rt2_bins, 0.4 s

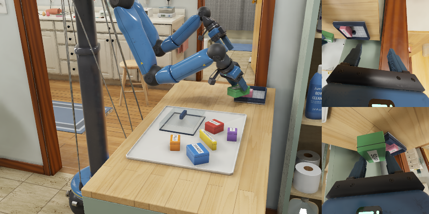R 582 -366 101, 56 32 -77, -50 87 0, 52. L 605 -39 187, 51 -39 -77, 60 80 0, 70. Base. Camera 153 -1770 611, 5 92 -39, 100 -6 -2

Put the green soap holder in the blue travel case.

0 151 178 128 128 127 185 159 128 128 128 128 128 128 65 128 128 128
